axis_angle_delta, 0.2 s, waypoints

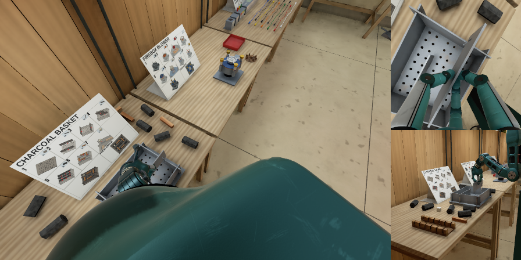R 367 -43 153, 12 -32 -94, -96 -29 -2, 0, tips 0 -11 153, 5 3 151, -6 3 150. Base. Camera 81 -46 850, 38 -35 -86, -67 -74 0

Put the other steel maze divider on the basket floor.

position: -0.1 -0.5 -0.4; rotation: -0.37 -0.92 0.12 0.1; gripper: 2.2; thumb: 0.0 2.5 -1.5; index: -2.6 -1.5 -2.2; middle: 2.4 -1.4 -2.0
base: 0.0 0.0 0.0
